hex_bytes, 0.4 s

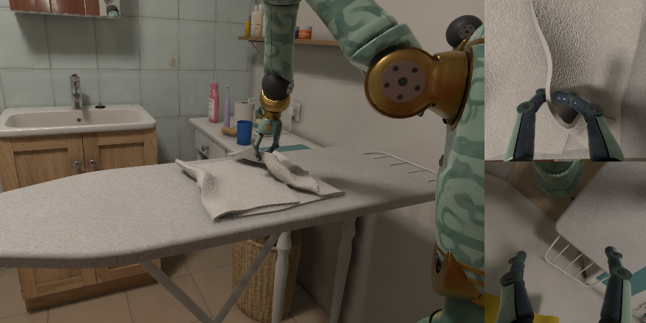R 457 141 787, 0 100 0, -94 0 34, 83, tips 0 -50 96, 0 49 97. L 67 258 799, -7 98 19, 92 -1 39, 0, tips 0 -6 87, 0 -15 99. Camera 1195, 2 33 95, 100 -5 0

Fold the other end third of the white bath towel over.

8008008008008008000008008008008008008007D76E47F28B38187AEFFF800800800800800800
